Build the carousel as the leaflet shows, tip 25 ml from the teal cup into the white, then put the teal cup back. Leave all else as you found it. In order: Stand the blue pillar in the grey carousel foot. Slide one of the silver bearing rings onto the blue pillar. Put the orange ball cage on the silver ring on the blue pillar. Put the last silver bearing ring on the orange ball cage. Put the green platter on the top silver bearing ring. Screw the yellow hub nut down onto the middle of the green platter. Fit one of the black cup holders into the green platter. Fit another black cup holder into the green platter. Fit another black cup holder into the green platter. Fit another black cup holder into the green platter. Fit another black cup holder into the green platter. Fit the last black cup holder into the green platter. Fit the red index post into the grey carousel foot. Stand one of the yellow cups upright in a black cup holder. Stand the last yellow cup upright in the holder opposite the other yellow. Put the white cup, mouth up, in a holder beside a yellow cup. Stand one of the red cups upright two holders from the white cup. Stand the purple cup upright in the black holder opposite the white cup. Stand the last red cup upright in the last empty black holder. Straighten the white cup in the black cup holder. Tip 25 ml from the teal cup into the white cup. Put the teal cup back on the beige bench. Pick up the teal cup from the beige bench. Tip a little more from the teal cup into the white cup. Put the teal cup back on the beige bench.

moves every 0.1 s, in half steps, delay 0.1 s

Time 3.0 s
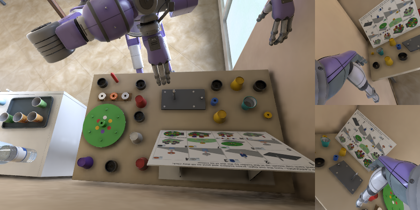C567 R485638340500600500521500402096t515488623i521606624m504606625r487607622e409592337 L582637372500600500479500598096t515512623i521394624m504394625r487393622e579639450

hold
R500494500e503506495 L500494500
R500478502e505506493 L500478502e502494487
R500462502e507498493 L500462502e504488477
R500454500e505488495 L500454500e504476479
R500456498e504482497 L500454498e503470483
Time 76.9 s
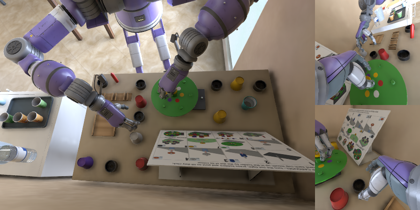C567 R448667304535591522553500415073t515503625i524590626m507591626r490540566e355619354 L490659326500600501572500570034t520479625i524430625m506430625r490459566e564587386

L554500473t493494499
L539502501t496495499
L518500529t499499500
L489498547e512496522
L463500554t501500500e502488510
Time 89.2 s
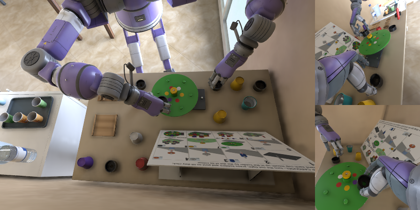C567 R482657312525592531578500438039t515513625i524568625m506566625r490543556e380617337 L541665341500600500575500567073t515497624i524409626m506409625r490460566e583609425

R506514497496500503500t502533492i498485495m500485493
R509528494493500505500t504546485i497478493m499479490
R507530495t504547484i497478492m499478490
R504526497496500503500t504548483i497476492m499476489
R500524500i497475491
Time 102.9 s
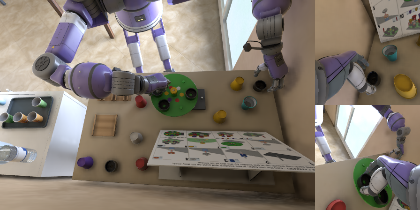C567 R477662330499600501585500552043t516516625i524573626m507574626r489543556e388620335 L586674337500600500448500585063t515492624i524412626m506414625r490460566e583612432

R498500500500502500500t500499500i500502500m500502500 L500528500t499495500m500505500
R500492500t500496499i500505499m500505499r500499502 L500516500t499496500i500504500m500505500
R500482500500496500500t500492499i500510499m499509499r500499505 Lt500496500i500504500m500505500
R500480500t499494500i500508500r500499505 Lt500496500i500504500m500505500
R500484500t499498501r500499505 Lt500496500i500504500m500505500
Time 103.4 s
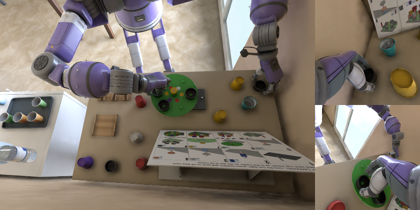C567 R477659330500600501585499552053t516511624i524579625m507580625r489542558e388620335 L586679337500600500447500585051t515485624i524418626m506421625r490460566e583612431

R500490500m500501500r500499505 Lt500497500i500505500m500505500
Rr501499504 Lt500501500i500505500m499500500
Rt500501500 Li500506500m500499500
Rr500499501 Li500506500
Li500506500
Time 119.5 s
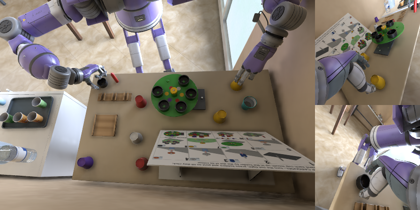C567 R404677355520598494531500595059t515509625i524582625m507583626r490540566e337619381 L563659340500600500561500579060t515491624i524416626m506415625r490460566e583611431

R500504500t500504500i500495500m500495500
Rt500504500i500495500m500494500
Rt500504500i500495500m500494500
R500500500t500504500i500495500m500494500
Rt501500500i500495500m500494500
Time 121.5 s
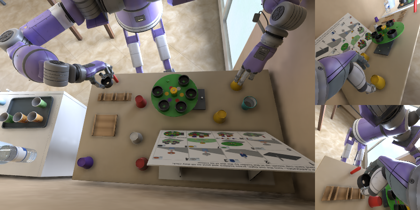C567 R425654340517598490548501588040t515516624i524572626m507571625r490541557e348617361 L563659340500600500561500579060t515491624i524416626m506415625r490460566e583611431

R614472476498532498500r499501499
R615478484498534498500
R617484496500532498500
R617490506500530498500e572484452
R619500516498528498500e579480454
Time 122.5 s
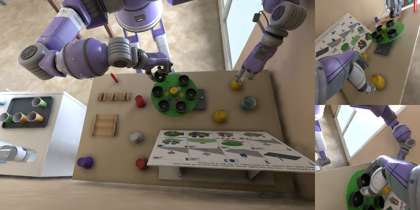C567 R483651341510598483584501555039t515517624i524572626m507571625r489543555e387610335 L563659340500600500561500579060t515491624i524416626m506415625r490460566e583611431

R507530507500502498500
hold
hold
hold
hold
R504516499502500500500t504533491i497483495m499485495r500500501
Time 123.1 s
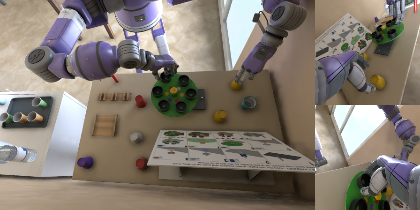C567 R487658343510598483585501553039t515517624i524572626m507571625r489543555e389612334 L563659340500600500561500579060t515491624i524416626m506415625r490460566e583611431

R510530498504500501500t506545483i497476492m499479491
R508532499504500501500t506546483i497476492m499479491
R504526499t506547482i497475492m499478491
R500522500
R500522500i496474491r500500499
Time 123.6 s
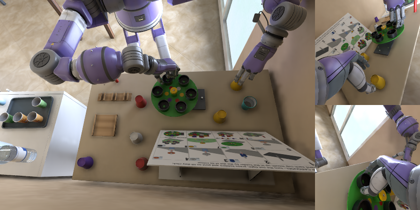C567 R488664343510598485585500553038t515517624i525571626m506570625r489543556e391616334 L563659340500600500561500579060t515491624i524416626m506415625r490460566e583610431

R500528498
R500534498t505547481i496476492m499477490
R500532498
R497528496
R497512496
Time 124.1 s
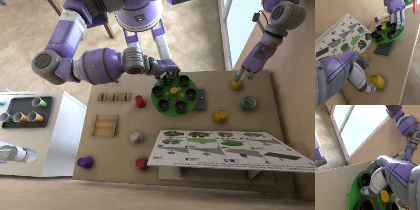C567 R488665344511598484585499553038t514517624i524570625m505568624r489543555e391617334 L563659341500600500561500579060t515491624i524416626m506415625r490460566e583610431

R497496496
R499488496e502486500
R499482496 Le502504500
hold
R500492498
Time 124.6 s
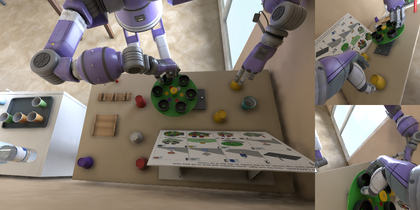C567 R488663343510598485585500553038t514517624i524571625m505569625r489543555e391615334 L563659340500600500561500579060t515491624i524416626m506415625r490460566e583611431

hold
hold
Rt503537489i497482495m500483493
R500492498500502500500t501513498i499494499m500494498
R500494498500504500500t500499500i500501500m500501500
R500494498t500499500i500501500m500501500
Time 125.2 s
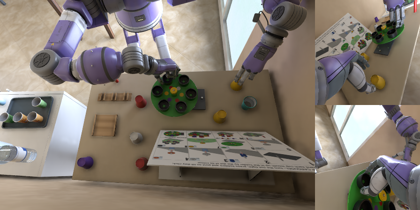C567 R488663343510599486585499552040t515516624i524572625m505569625r489543555e391616334 L563659340500600500561500579060t515491624i524416626m506415625r490460566e583611431

R500496500498502500500t500499500i500501500m500501500
R498496500t500499500i500502500m500502500
R494478503500498500500t500496500i500505500m500505500r500499502
R485460505500496502500t500493500i500510500m501511500r500499505
R451464509503494504500t500495500i499509500m501511500r501497506
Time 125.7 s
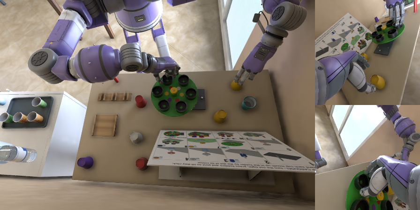C567 R487658344509598485585500552052t514510625i525579626m505577626r489542558e389613334 L563659340500600500561500579060t515491624i524416626m506415625r490460566e583611431

R415476514505494503500t500498500i499505500r501498506e422492527
R392488521507492503500t501501500r500499505e406494540
R386494522507490505500r500500504
R386500522510490508500
R386502522512488510500
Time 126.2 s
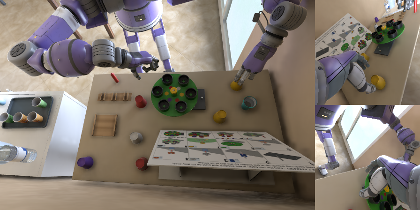C567 R463654348508599490582500558059t515509625i524584626m506584625r490540565e371612342 L563659340500600500561500579060t515491624i524416626m506415625r490460566e583611431

R384502522510488508500
R384504522510488508500
R388504521508490509500
R398504519507492507500
R417504516
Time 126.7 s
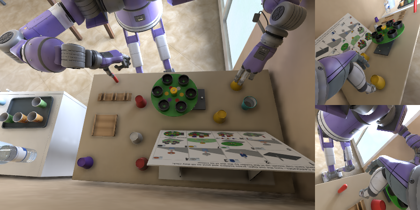C567 R430655354502600498575500566059t515509625i524584626m506584625r490540566e346615364 L563659340500600500561500579060t515491624i524416626m506415625r490460566e583611431

R445504512503498504500
R471502508503498504500
R488500502
hold
hold
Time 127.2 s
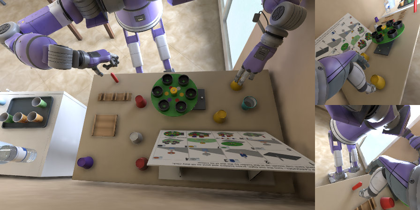C567 R422655356500600500575500567059t515509625i524584626m506584625r490540566e342615371 L563659340500600500561500579060t515491624i524416626m506415625r490460566e583611431

hold
R500504500500498500500t500505500i500495500m500494500
R498506502t500511500i500489500m500489500
R498508502t500512500i500488500m500488500
R500510500t500511500i500489500m500489500
R500510500t500503500m500495500
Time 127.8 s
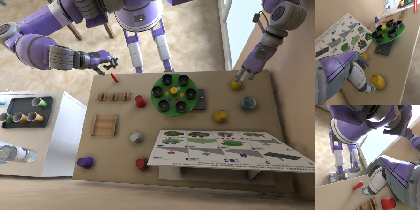C567 R422656356500600500574500567037t515520625i524572626m506572626r490540566e342615371 L563659340500600500561500579060t515491624i524416626m506415625r490460566e583611431

R500508500t500503500m500497500
R500508500t500501499i500498499
R500510500t500508499i500496499m500495499r500500499
R500514500t500501500i500499500m500499500r500500501
R500518500t500506499i500498500m500497499r500500499
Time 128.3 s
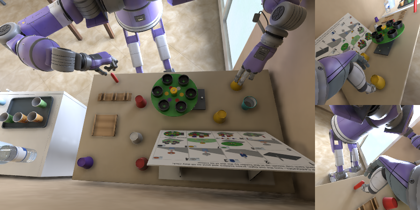C567 R422659356500600500574500567023t516527624i524565625m506565625r490540565e342616371 L563659340500600500561500579060t515491624i524416626m506415625r490460566e583611431

R500526500t499499500i500502500m500502500r500500501
R500534500i500502500
R500534500
R500526500
R500518500e498494500
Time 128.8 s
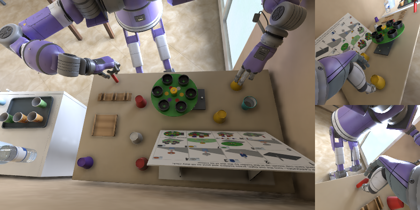C567 R422667356500600500574500567025t515527624i524567625m506567625r490540566e342618371 L563659340500600500561500579060t515491624i524416626m506415625r490460566e583611431

R500510500e500496500
R500504498
hold
R500500500
hold
Rt500502500i500498500m500498500
Rt500504500i500496500m500495500
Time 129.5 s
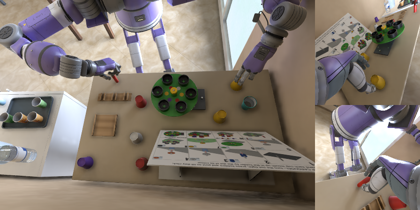C567 R422668356500600500574500567025t515527624i524567625m506567625r490540566e342618371 L563659340500600500561500579060t515491624i524416626m506415625r490460566e583611431

Ri500496500
R500502500500502500500t500503500i500496500m500495500
Rt500503500i500496500m500495500
R500500500i500496500m500495500
Rt500503500i500495500m500495500
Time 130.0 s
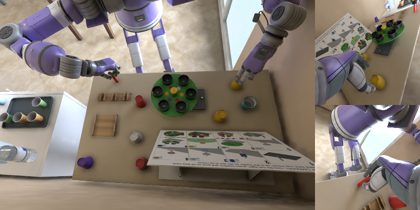C567 R422669356500600500574500567013t515532624i524561625m506559625r490540566e342618371 L563659340500600500561500579060t515491624i524416626m506415625r490460566e583611431

Rt500501500i500495500m501500500
Rt500499500i500495500
Rt500503499i500499499m500497499
Rt501511497i499497498m499494498r500500498
R500498500t501510497r500500497
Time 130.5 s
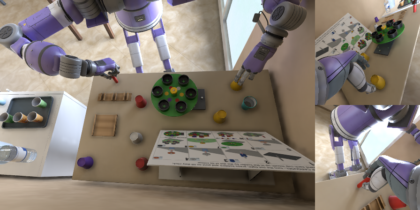C567 R422669356500600500574500567010t515532624i524556625m506557625r490540566e342618371 L563659340500600500561500579060t515491624i524416626m506415625r490460566e583611431

R500480500t501511497i499496499r500500497
R500458500t501511497i499495499m500494498r500500497
R506444497500506500500t501512497i499494498m500493497r500500497
R514440489500512500500r500500497
R537434471500520500500t501513496i498494497m500492496r500500497
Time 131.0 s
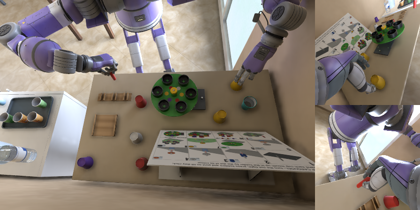C567 R423659356500600500577500564008t515534624i524556625m506557626r490540561e342616371 L563659340500600500561500579060t515491624i524416626m506415625r490460566e583611431

R562436452500530500500t501514495r500501497e536478444
R583442442500540500500r500501497e548474434
R592452440500546500500t501516495i499492498m499491496e553474435
R593462444500552500500t501517494i499491497r500501498e550474444
R593468446500558498500
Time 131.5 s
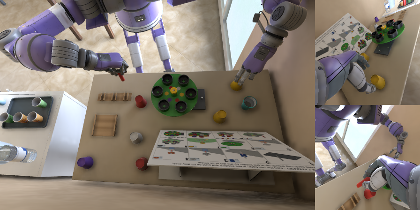C567 R444643341499600500595501531007t515534624i524556625m506557625r490541557e355609355 L563659340500600500561500579060t515491624i524416626m506415625r490460566e583611431

R589476453500560498500i498492497m499490495r500502499
R580480460498560498500
R573484468498558498500
R572486470498556498500e554460471
R570488472498556498500e562458472
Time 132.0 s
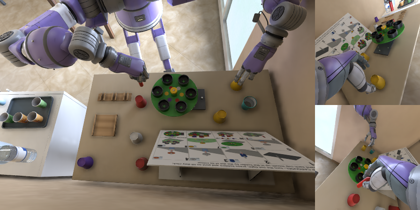C567 R466638330499600500598501478007t515534624i524556625m505556625r490543556e369600344 L563659340500600500561500579060t515491624i524416626m506415625r490460566e583611431

R570488474498556498500e568460473
R573490478500556500500e579456475
R579492479500556500500
R590492479498560500500
R596496482498560500500
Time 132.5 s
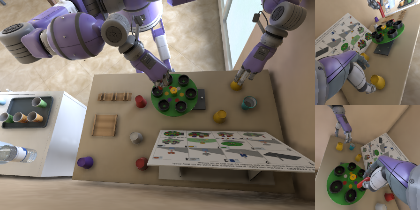C567 R484635325499600501577501436006t515535624i524556625m505556625r490543556e387591339 L563659340500600500561500579060t515491624i524416626m506415625r490460566e583611431

R606500488498560498500e642464497
R615506492498558500500e654474509
R618516502498550500500e657488521
R610530510498542500500t500516495e643518524
R586548514498534500500e615550515
